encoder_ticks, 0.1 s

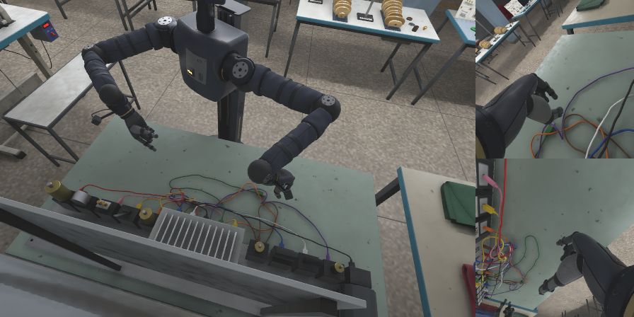R joints 82 25 -83 101 -79 67 -32, 450 94 149, -24 91 -34, 8 -33 -94, 71, tips 15 -12 123, 15 104 124, 6 43 74, -10 41 66, -22 40 59. L joints 51 98 -61 107 -98 115 1, 264 591 105, 3 18 -98, 98 -19 0, 10, tips 16 -29 124, 15 -64 125, 6 -44 74, -10 -40 66, -21 -39 60. Torso joints 650. Base. Camera 684 677 862, -46 -34 -82, -65 76 5
2980,2332,1106,3196,1144,2807,1681,71,15,-12,123,15,104,124,6,43,74,-10,41,66,-22,40,59,2623,3164,1349,3263,931,3361,2060,10,16,-29,124,15,-64,125,6,-44,74,-10,-40,66,-21,-39,60,650,0,0,2048

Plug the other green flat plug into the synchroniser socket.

2985,2332,1105,3196,1148,2806,1681,71,15,-12,123,16,106,124,6,44,74,-10,41,66,-22,40,59,2407,3146,1563,3261,998,3366,2153,10,15,-29,124,15,-65,125,7,-43,74,-10,-40,67,-21,-39,60,648,0,0,2048
